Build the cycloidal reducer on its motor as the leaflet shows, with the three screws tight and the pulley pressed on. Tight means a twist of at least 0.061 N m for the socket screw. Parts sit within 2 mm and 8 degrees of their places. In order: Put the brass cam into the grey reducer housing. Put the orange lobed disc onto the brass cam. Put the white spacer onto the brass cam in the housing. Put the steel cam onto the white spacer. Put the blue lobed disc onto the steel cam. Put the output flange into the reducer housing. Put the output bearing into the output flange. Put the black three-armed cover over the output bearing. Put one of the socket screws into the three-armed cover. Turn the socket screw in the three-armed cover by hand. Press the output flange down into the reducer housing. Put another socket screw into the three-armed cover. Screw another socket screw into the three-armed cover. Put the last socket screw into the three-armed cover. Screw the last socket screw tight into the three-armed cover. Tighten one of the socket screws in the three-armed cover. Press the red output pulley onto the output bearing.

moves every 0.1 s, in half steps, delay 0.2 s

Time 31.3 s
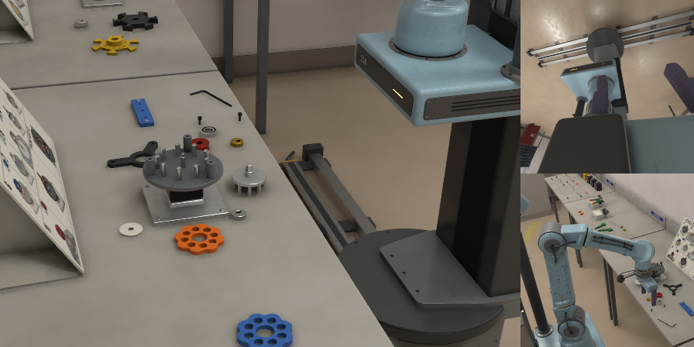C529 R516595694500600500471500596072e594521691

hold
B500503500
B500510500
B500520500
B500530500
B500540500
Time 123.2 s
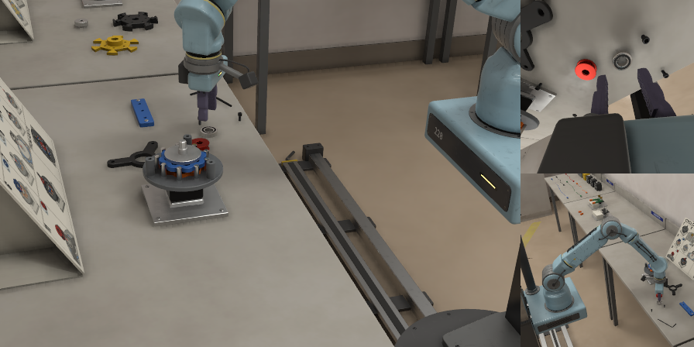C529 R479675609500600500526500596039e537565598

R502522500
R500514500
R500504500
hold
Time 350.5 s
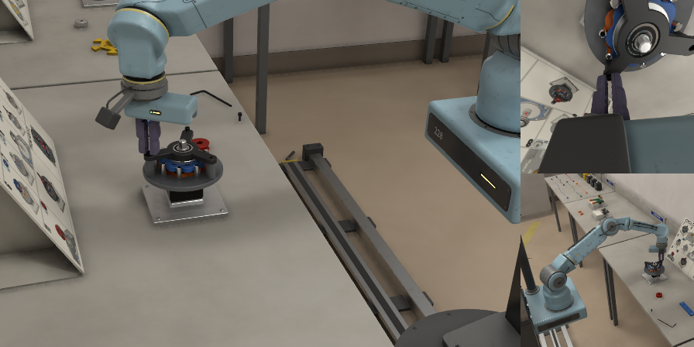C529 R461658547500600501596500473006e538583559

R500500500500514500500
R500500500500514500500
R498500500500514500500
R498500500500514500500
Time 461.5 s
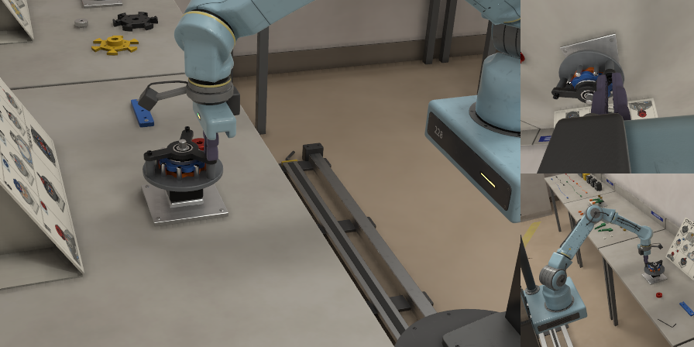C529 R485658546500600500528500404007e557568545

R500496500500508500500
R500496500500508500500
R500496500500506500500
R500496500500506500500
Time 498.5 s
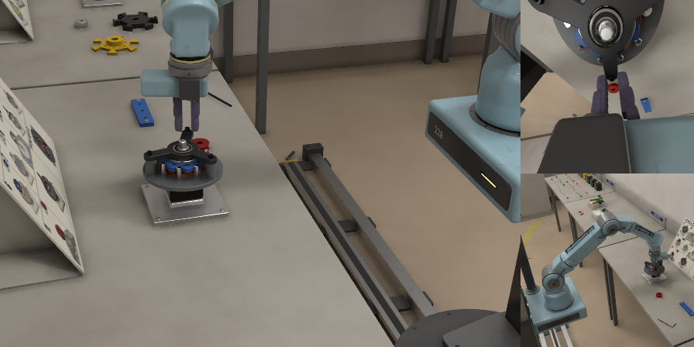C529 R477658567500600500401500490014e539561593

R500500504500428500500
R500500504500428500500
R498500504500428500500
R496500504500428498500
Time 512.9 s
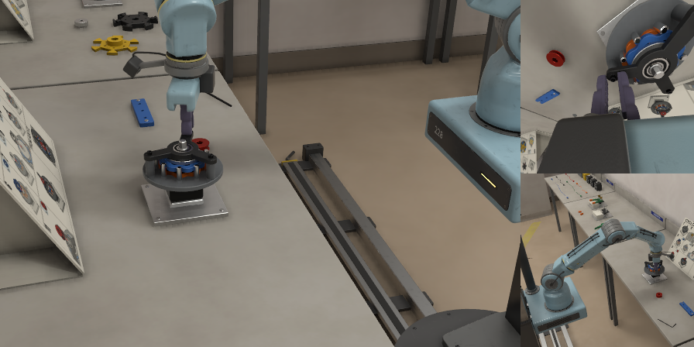C529 R475658568501600500494500400014e535566605

R498500498500500500493
hold
hold
hold
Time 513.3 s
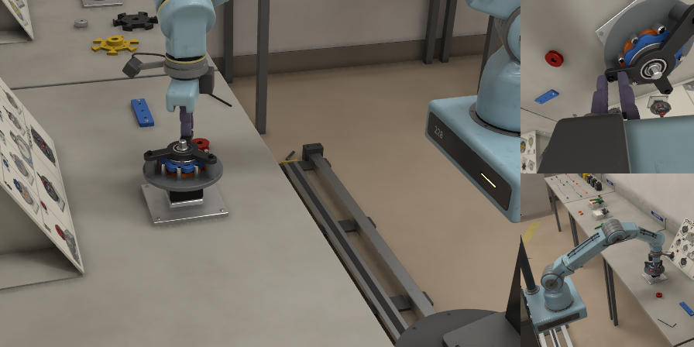C529 R475658568501600500494501400014e535566605

R500500502500500500497
hold
hold
hold
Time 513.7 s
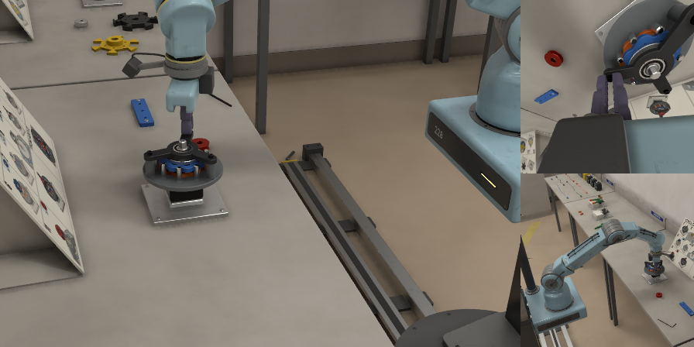C529 R475658568501600500494500400007e535566605

hold
hold
R502500502500532500500
R502500500500562500500
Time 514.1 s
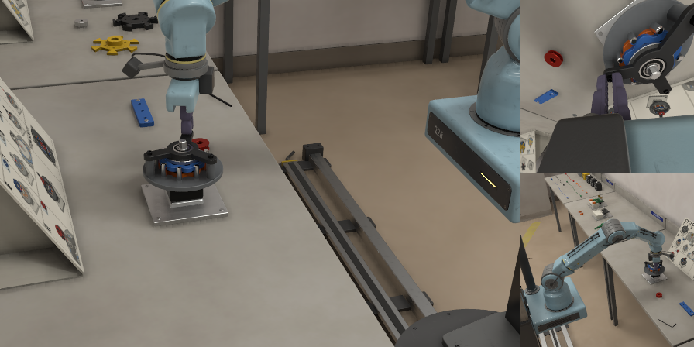C529 R475658568501600500494500400007e535566605

R502500500500572500500
R502500500500572500500
R502500500500574500500
R502500500502574500500
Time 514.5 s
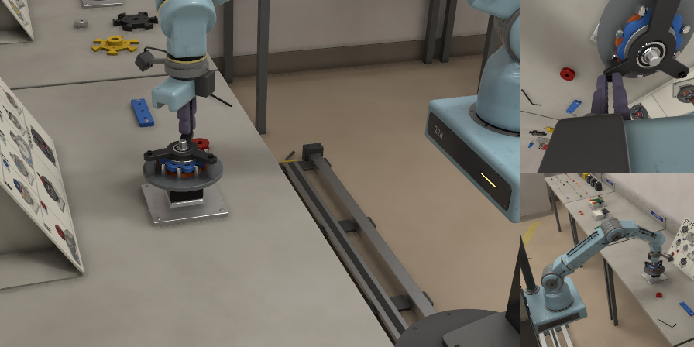C529 R475658567501600500453500412007e536565603

R502500498502574500500
R502500498500572500500
R502500498500572500500
R502500500500574500500
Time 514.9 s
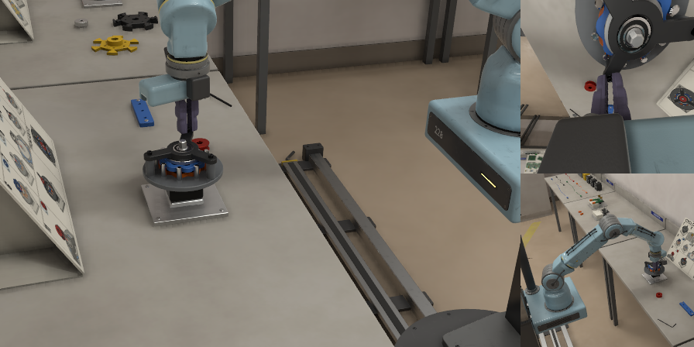C529 R476658567501600499413500451007e537563598

R500500500500572500500
R500500500502572500500
R500500498502574498500
R500500498500572498500
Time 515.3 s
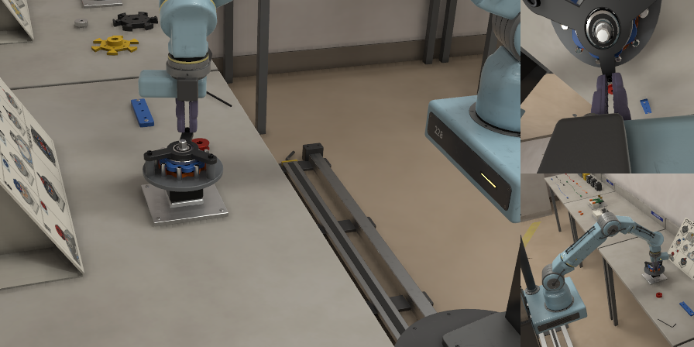C529 R476658567500600499400500505007e539562594

R498498498500572500500
R498498500502572500500
R498498500502572500500
R498498500500572500500
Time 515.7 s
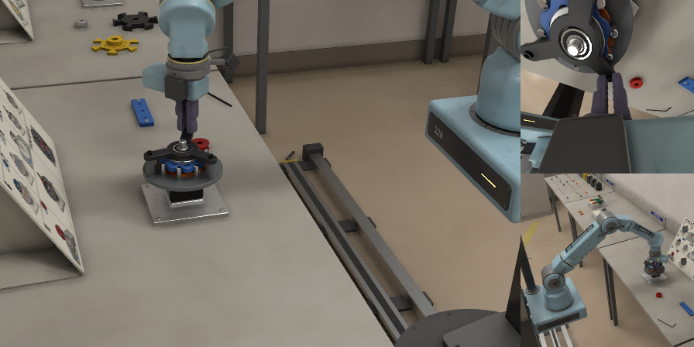C529 R476658566500600499422501562007e540561587

R498498500500572500500
R498498500500572500500
R496498500502574500500
R496498500502572500500
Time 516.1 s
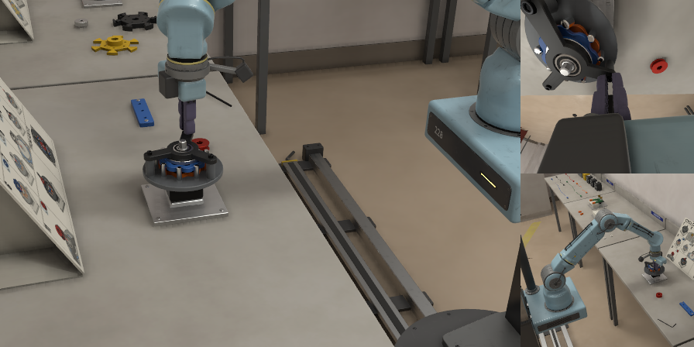C529 R475658566499600499460501592007e541561583

R496498502500572500500
R496498502500572500500
R498498502500572500500
R498498502500572500500
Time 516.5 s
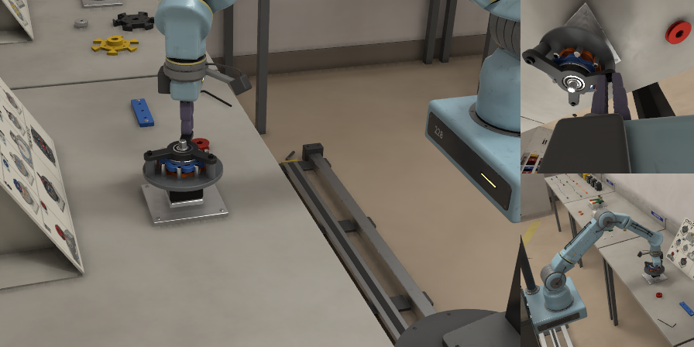C529 R475658566499600499515501599007e543562577

R498500504502572500500
R498500502502572500500
R498500502500574500500
R500498502500572500500
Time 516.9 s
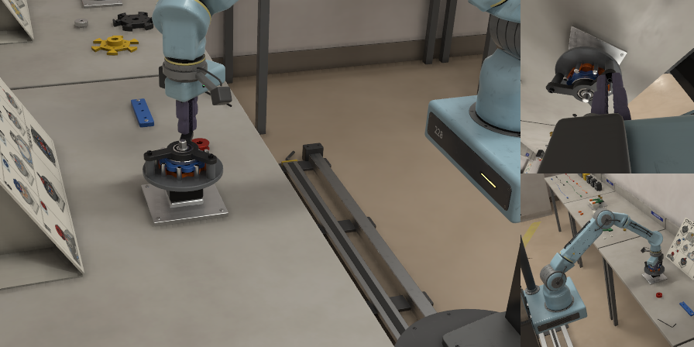C529 R475658566499600500565500576007e544563571

R500498504500572500500
R500498504500570500500e506514468
R500498504500572500500
R500498504500572500500
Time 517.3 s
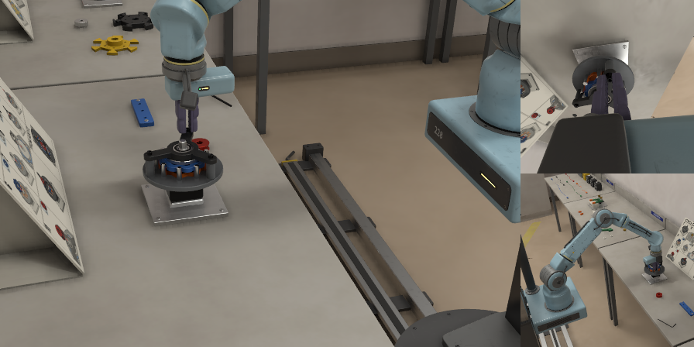C529 R474658566499600500596501530007e545565566

R500498504500572500500
R500498504500572500500
R500498504500572500500
R500498504502574500500
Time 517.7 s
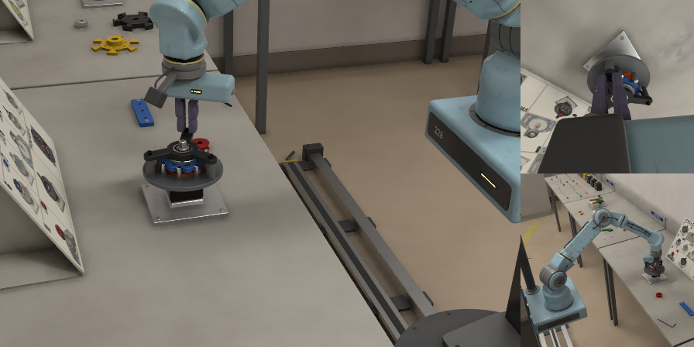C529 R474658567500600501597500475007e546569559

R502498504502572500500
R502498504500572500500
R502498502500572500500
R502498502500572500500
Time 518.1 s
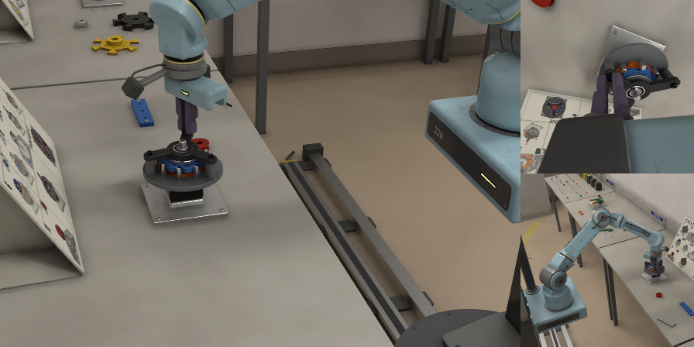C529 R474658567500600501569500427007e547573554

R502498502500572500500
R502498502502568500500
R502498502502542500500
hold
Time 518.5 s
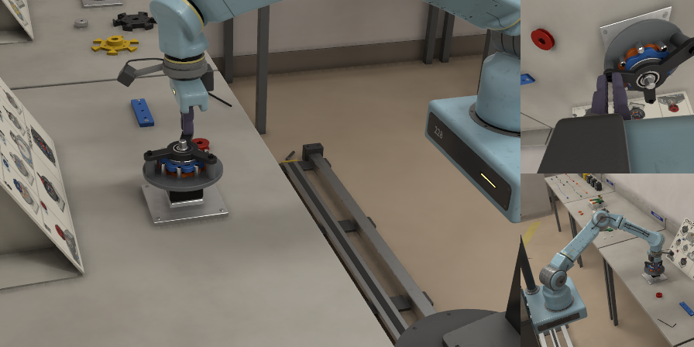C529 R475658567501600500520500402007e548577549

hold
R500498502500498502507
hold
hold
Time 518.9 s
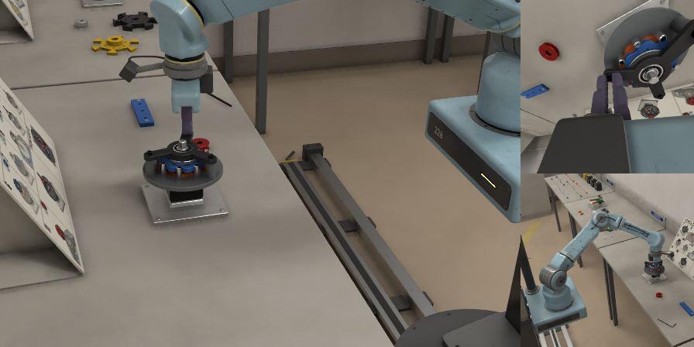C529 R475658567501600500508500400007e548579547

hold
hold
R500500502
R500500504500496498500
R498500504500470498500
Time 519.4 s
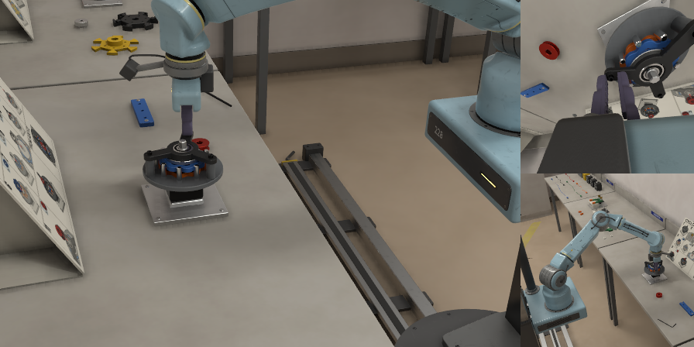C529 R475658568500600500508500400014e548578547

R496500502500442500500
R496500500500428500500
R496500498500426500500
R496498498500426500500
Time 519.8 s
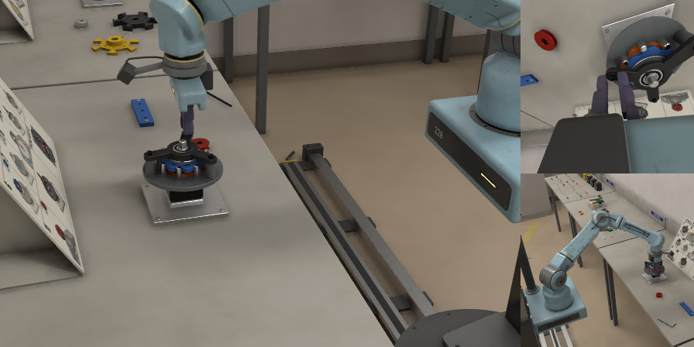C529 R474658568501600501531500405014e547576549

R498500498500428500500
R498500498500430500500
R498500496500428500500
R498498496500426500500
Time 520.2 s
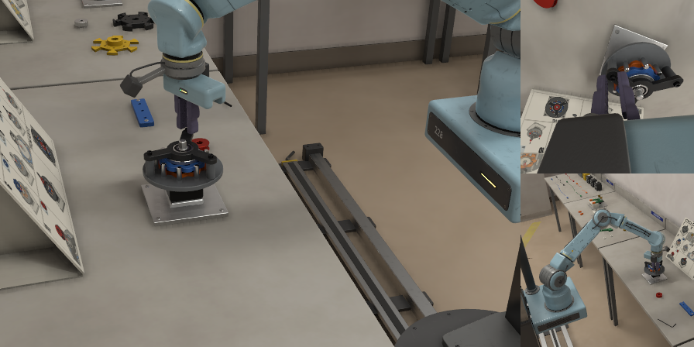C529 R474658568500600501581501441014e546571556

R498500496500428500500
R498500496500428500500
R500500496500428500500
R500500496500428500500
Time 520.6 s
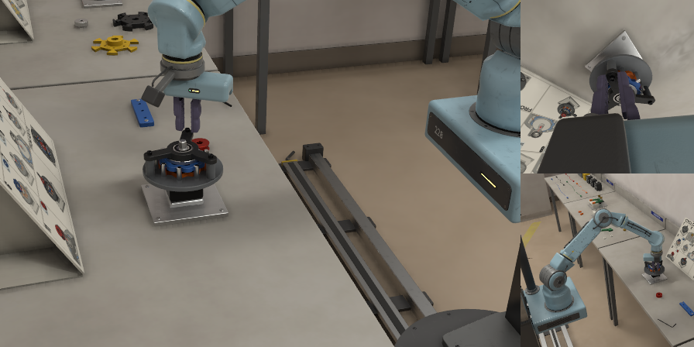C529 R473658567499600501599501486014e546569560

R502500496500428498500
R502500496500428500500
R502500496500428500500
R502500496500426500500
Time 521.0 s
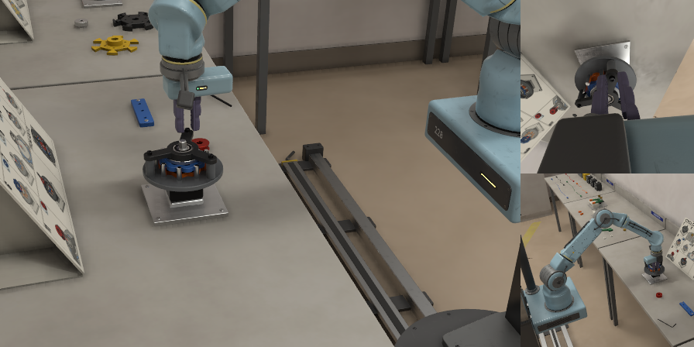C529 R474658566499600501591500541014e545566566

R502500496500428500500
R504500496500428500500
R504500498500428500500
R504500500500428500500
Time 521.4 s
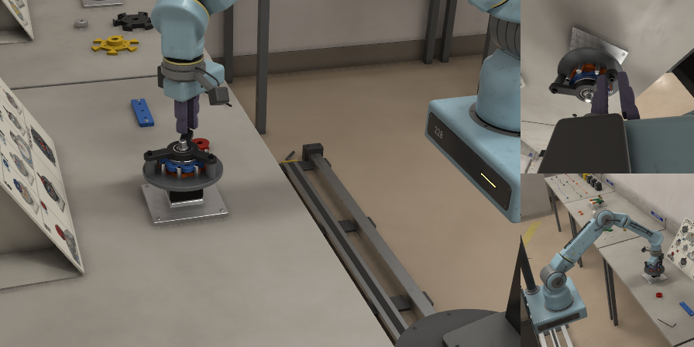C529 R474658565499600500555501583014e544564571

R504500500500428500500
R504500498500428500500
R504500500500428500500
R504500500500428500500
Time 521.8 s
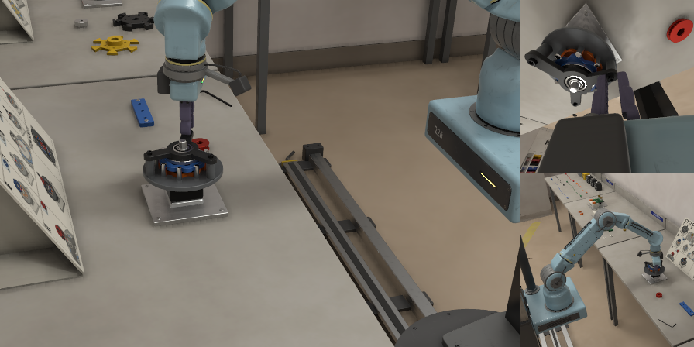C529 R475658565499600499503501600014e543562577

R504498500500426500500
R504500502500428500500
R504500504500428500500
R504500502500428500500
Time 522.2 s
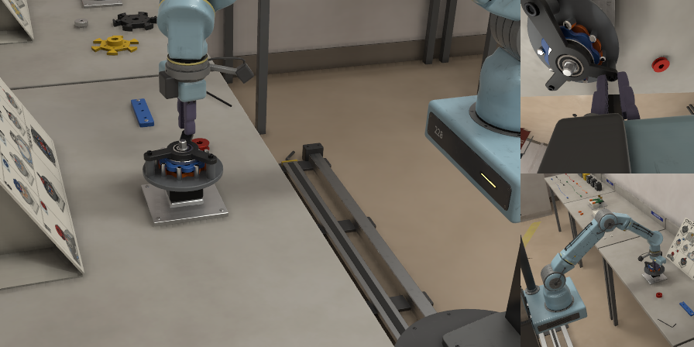C529 R476658565500600499444501583014e541561584

R504500502500428500500
R502500504500428500500
R500500506500428500500
R500500506500428500500
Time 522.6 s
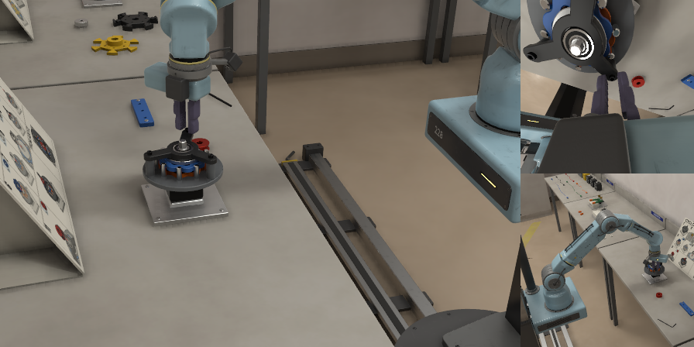C529 R477658566500600499408500540014e540561590

R502502506500426500500
R502502504498428500500
R500500504498428500500
R498500504500428500500
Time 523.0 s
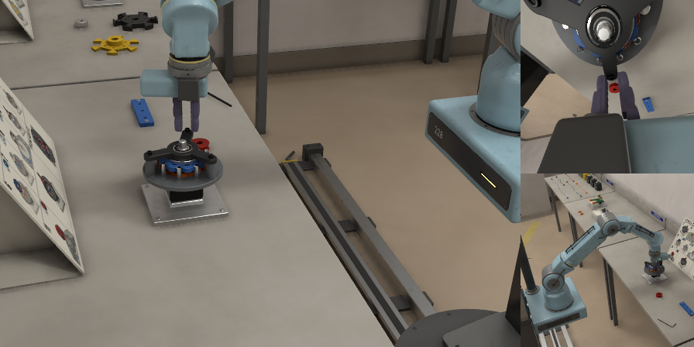C529 R477658567501600500400501493014e539562594

R498500504500428500500
R498500502500428500500
R496500504500426500500
R496500502500428500500
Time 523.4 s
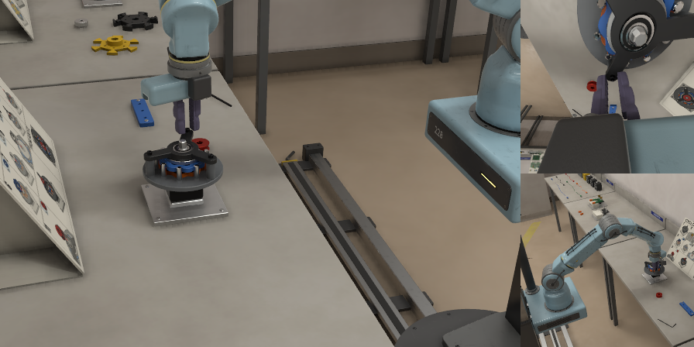C529 R476658568501600500423501436014e537563600

R496500504500428500500
R498500502500428500500
R496500502500432500500
R498500500500458500500
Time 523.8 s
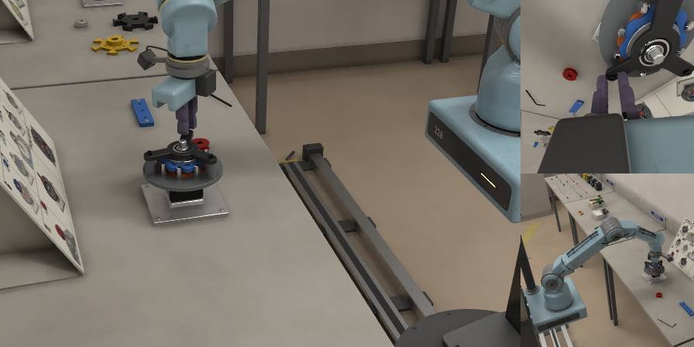C529 R475658568501600500463501407014e536565603

hold
hold
hold
hold
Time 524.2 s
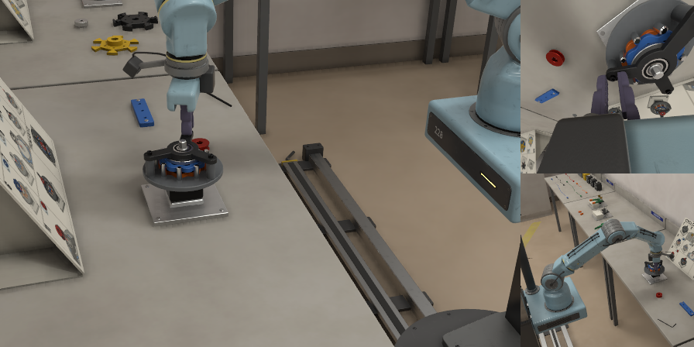C529 R475658568501600501495501400014e535566606

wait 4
R498500498
R498500496500500500492
hold
hold
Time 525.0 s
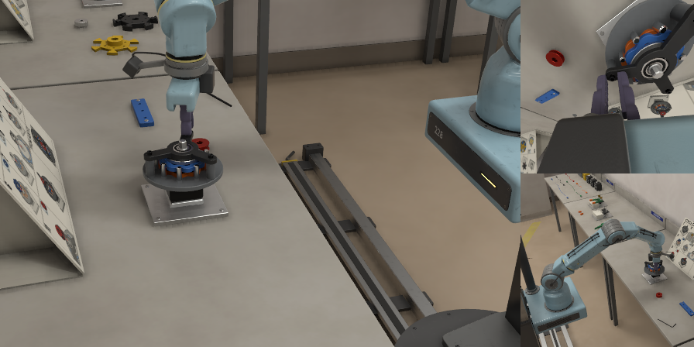C529 R475658568501600501494501400014e535566605

hold
hold
hold
hold
hold
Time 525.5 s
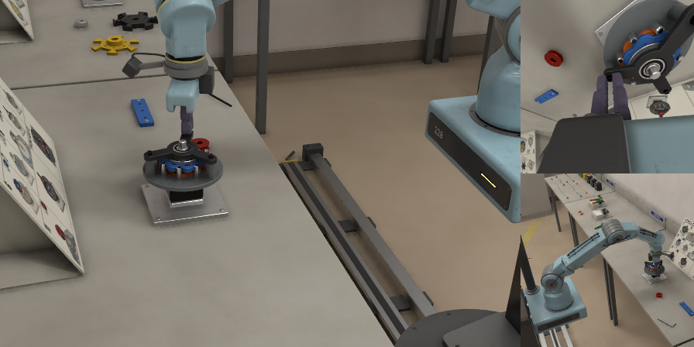C529 R475658568501600500494500400007e535567605

hold
hold
R500500502500532500500
R502500502500562500500
R502500502500572500500
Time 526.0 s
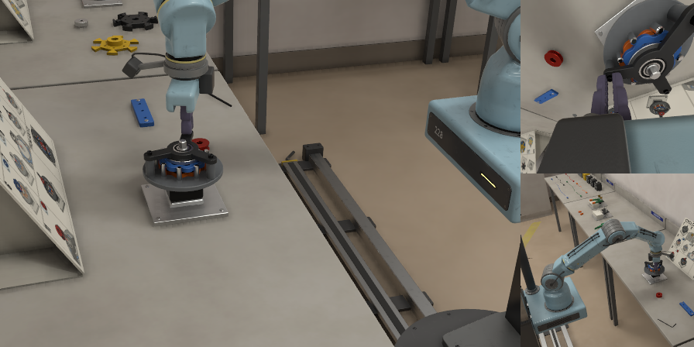C529 R475658568501600500491500400007e535567605

R502500500500574500500
R502500500500574500500
R500500500502574500500
R500500500502572500500
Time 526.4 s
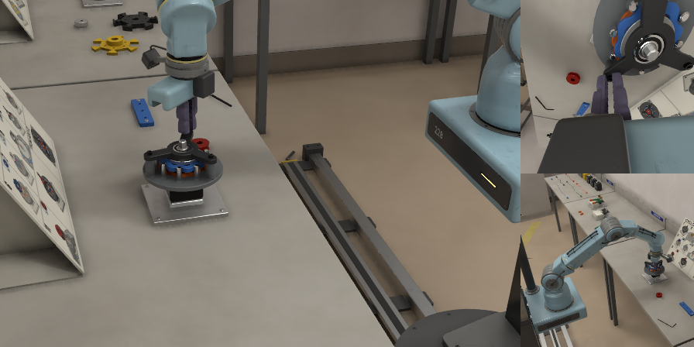C529 R475658567501600499440500420007e536565602

R500498500500572500500
R500498500500572500500
R498500498502574500500
R498500498502574500500
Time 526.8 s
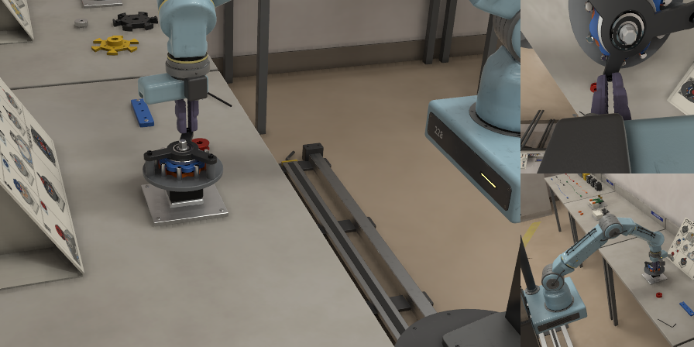C529 R476658567501600499407500463007e538563598

R498500498500572500500
R498500500500572500500
R498500500502572500500
R498500500502572500500
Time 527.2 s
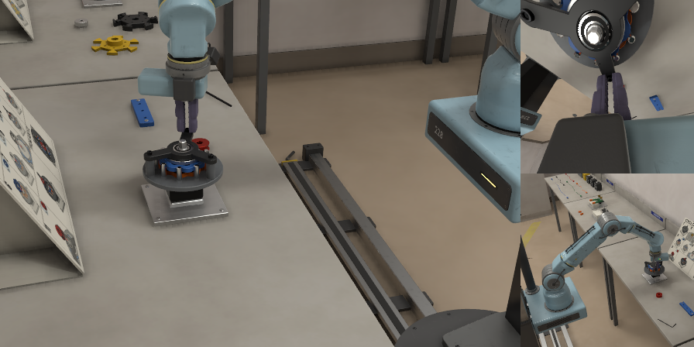C529 R476658567501600498403501526007e539562591

R498500500502572500500
R498500500502572500500
R496500500500574500500
R496500502500572500500
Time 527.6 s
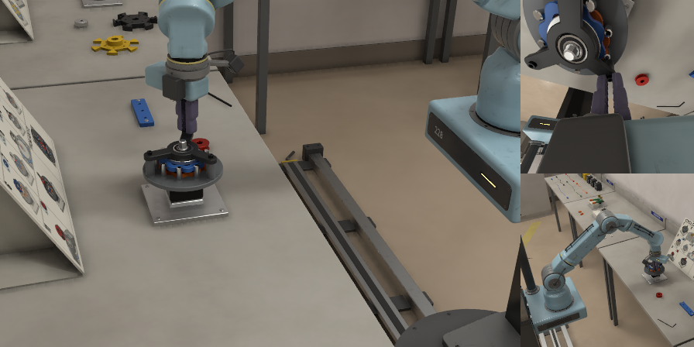C529 R476658566500600499431501573007e541561586

R498498502502572500500
R498498502502572500500
R498498502502574500500
R496498502500574500500
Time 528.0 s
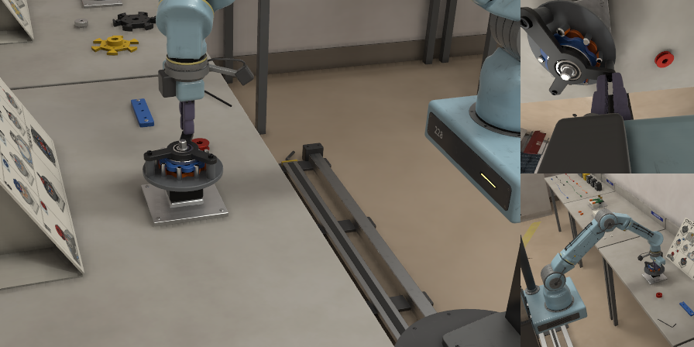C529 R475658566500600499480501598007e542562580

R496498502500572500500
R496498502502570500500
R498498502502572500500
R498498502500572500500
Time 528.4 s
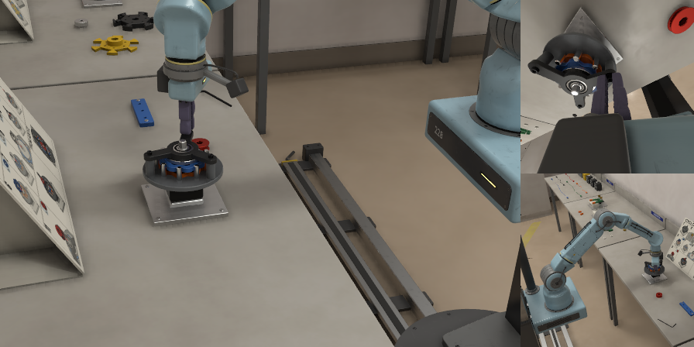C529 R475658566499600500535501593007e543563574

R498500502500572500500
R498500504500572500500
R498500504500572500500
R498500504502572500500
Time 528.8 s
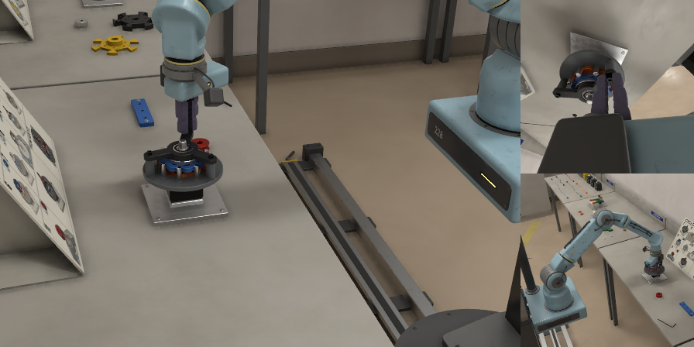C529 R474658566499600500579501561007e544564569

R498500504502572500500
R498500504500572500500
R498500504500572500500e506516470
R500500504500574500500
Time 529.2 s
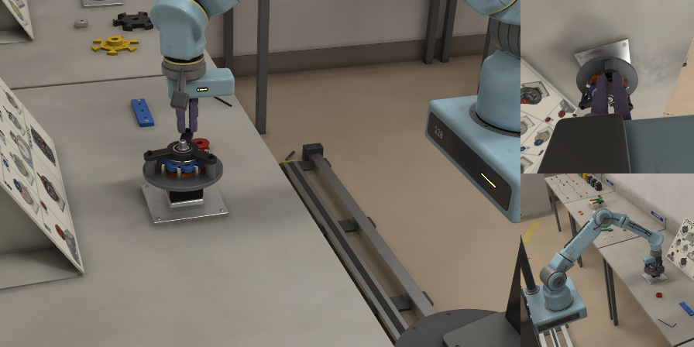C529 R474658566500600501600500510007e545567563

R500500504500572500500
R500500504500572500500
R500500504502572500500
R500500504502572500500
